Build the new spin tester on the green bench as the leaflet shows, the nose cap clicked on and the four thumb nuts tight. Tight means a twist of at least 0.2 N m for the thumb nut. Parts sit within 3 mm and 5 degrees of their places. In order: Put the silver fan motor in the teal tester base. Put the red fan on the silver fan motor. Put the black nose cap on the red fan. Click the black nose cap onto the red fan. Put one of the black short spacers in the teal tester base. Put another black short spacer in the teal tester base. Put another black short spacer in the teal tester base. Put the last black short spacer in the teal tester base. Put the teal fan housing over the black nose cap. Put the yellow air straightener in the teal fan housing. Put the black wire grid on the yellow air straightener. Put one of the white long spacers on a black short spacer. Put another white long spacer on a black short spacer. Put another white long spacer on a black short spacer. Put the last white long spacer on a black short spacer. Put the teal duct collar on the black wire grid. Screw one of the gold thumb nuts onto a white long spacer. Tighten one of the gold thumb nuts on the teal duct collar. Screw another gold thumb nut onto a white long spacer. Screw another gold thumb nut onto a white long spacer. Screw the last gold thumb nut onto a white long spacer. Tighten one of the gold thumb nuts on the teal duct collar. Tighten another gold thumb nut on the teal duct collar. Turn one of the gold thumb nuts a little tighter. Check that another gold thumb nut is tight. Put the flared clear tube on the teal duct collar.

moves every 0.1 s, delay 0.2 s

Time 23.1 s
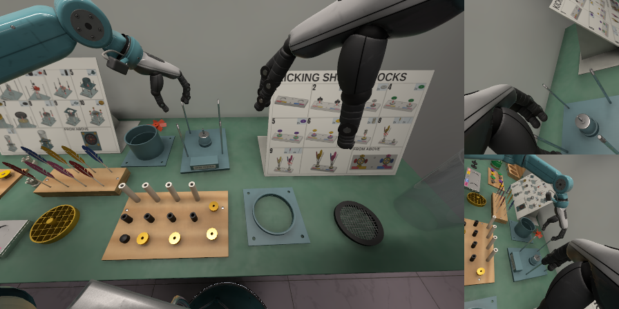C549 R522528292500600500427500568096t515488623i521606624m504606625e601518274 L457558351501600500431501427048t515485624i521422625m504422625e386525289 E512549

L483496500500482500500
L483498502500482500500e495495494
L484500505500482500500
L483502509500481500500
L482504512500482501500
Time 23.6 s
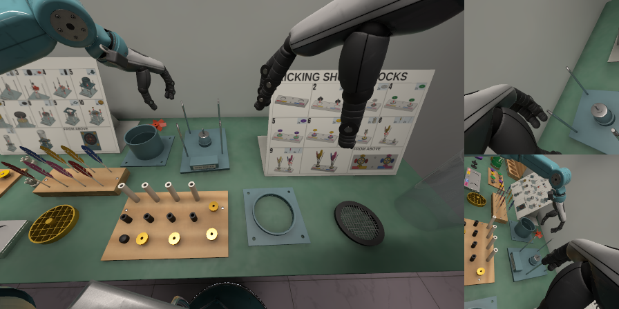C549 R522527291500600500427500568096t515488623i521606624m504606625e601518273 L448556351500600501459501409048t515485624i521422625m504422625e383523284 E512549

L482508515500482501500
L483511517500482500500
L482511517501482500500
L482510517501482500500
L482510518501482501500
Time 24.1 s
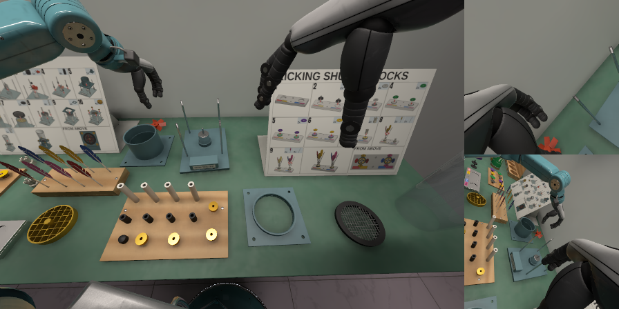C549 R522527291500600500427500568096t515488623i521606624m504606625e601518273 L438559358500600500492500400048t515485624i521422625m504422625e383523284 E512549

L482511518501482501500
R500500500 L482511518501482500500
L483511518501482500500e509498509
L483511518501482501500
L483510518501482501500
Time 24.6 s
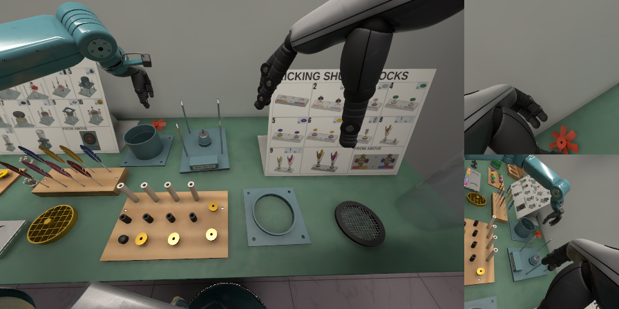C549 R522527291500600500427500568096t515488623i521606624m504606625e601518274 L428565368500600501525501403048t515485624i521422625m504422625e386524288 E512549

L483512517501483500500
L485513515501485500500
L489515511501488500500
L493517507500492500500
L496520505500495501500
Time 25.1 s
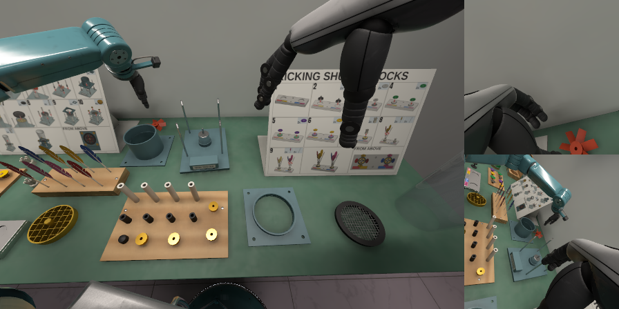C549 R522527291500600500427500568096t515488623i521606624m504606625e601518274 L420571377499600502553503415048t515485624i521422625m504422625e391525293 E512549

L498523503500497501500
L499526502
L499528500
L500529500e501508501
L500528499
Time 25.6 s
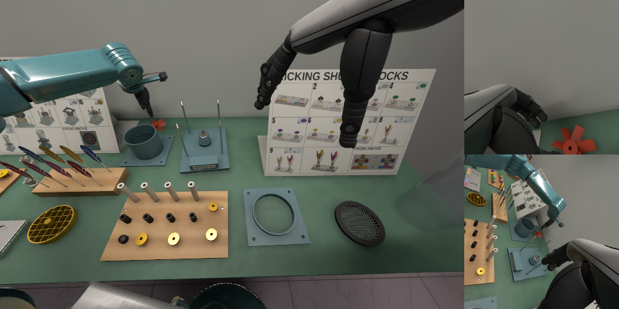C549 R522527291500600500427500568096t515488623i521606624m504606625e601518274 L418581379498600502559503419048t515485624i521422625m504422625e393529296 E512549

L500523500
L500518500
L500509500
hold
hold
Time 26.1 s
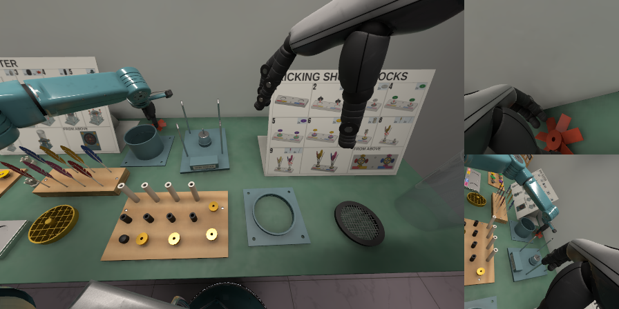C549 R522527291500600500427500568096t515488623i521606624m504606625e601518274 L418595379498600502559503419048t515485624i521422625m504422625e394534296 E512549

hold
L501501500t500497500i500503500m500503500
L501502500t500495500i500505500m500505500
L501503501t500495500i500505500m500505500
L500503501t500496500i500505500m500504500
L500503500t500498500i500502500m500501500
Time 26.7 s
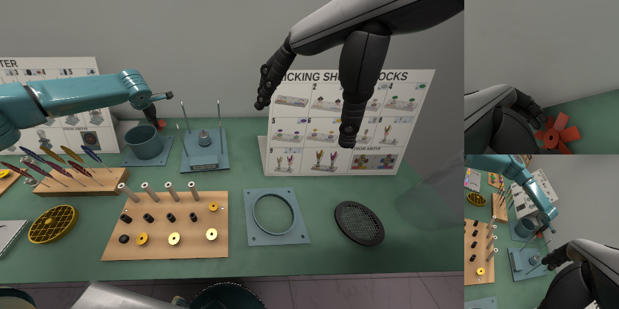C549 R522527291500600500427500568096t515488623i521606624m504606625e601518274 L418596379498600502559503419042t515482624i521425626m504425625e394534297 E512549

L500503500t500492499i499506499m500503499
Lt500499500i500501500m500501500
L500502500t500494499i500505499m500503500
L500503500t500502500i500498500m500500501
hold
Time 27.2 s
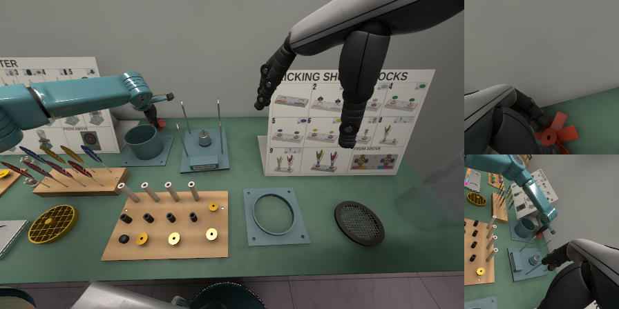C549 R522527291500600500427500568096t515488623i521606624m504606625e601518274 L418597379498600502559503419031t516476624i521431625m504429625e395535297 E512549

Lm500499500
Lt500502501i500498501
L500501500i500498501m500499500
hold
hold
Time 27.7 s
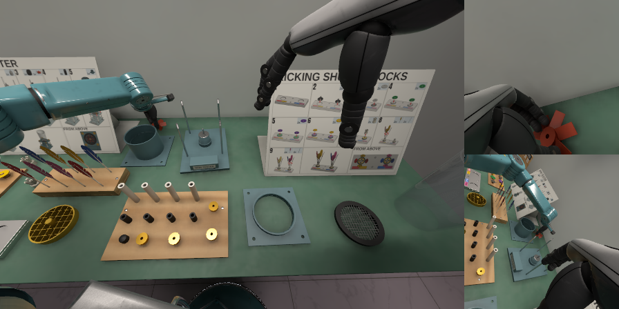C549 R522527291500600500427500568096t515488623i521606624m504606625e601518274 L419598379498600502558503419034t515478624i521429625m504429625e395535297 E512549

Lt500494500i500506500m500505500
hold
Lt500493500i500507500m500506500
Lt500493500i500507500m500506500
Lt500493499i500502499m500506499
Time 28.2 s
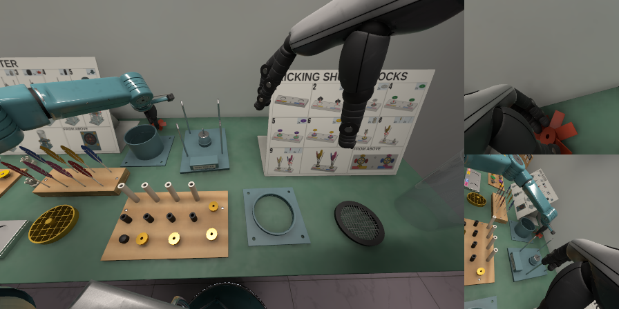C549 R522527291500600500427500568096t515488623i521606624m504606625e601518274 L419598379498600502558503419027t515475625i521433626m504432626e395535297 E512549

Lt500492499m500506500
Lt500492499m500506500
Lt500497499
L500502499t500495499m501503499
L500501499t500491498i500503500m501504498
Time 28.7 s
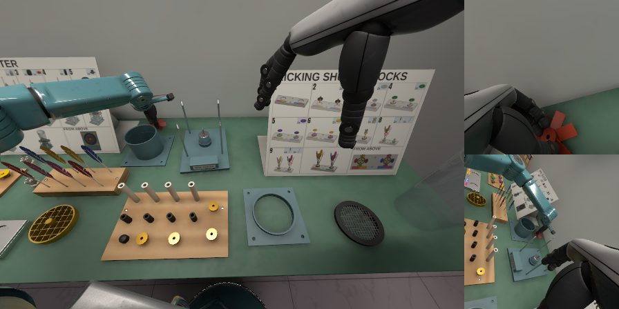C549 R522527291500600500427500568096t515488623i521606624m504606625e601518274 L419597379498600502558503419021t515472625i521435625m503437627e395535297 E512549

L500499499t500489497i500504499
L500497500m500505498
L500496501
L500496501t500492498i500502499
L500495500
